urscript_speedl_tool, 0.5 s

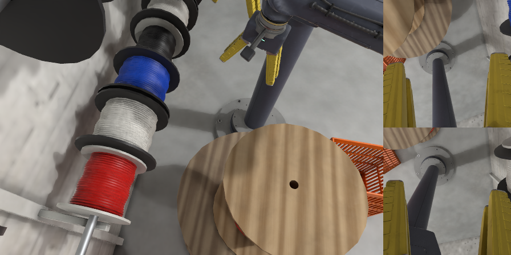R 141 532 739, 0 100 0, -81 0 59, 110. L 153 529 477, -13 99 4, -87 -14 48, 110. Camera 1719, 0 88 48, 100 0 0

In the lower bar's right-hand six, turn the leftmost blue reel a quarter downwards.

speedl(in_tool([0.000, 0.000, 0.000, 0.00, 0.00, 0.00]), a=5) # right
rq_move(0) # right
speedl(in_tool([-0.004, 0.105, 0.025, -0.11, 0.01, -0.10]), a=5) # left
rq_move(0) # left
